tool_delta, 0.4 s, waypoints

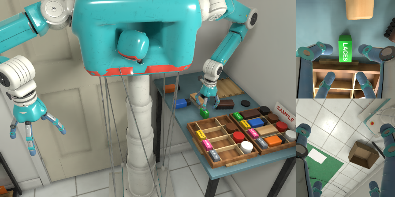R -331 536 528, 0 100 0, 99 0 13, 126, tips 0 -73 123, 72 0 123, 0 72 123, -72 0 123. L 293 786 974, 1 100 1, 42 -1 91, 56, tips 0 35 123, 35 0 123, 0 -35 123, -35 0 123. Base. Camera 864, 0 61 79, 100 0 0

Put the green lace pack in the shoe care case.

R499500500t500500500i500500500m500500500r500500500 L501503504500500500499t500500500i501500500m500499500r499500500 B500500500
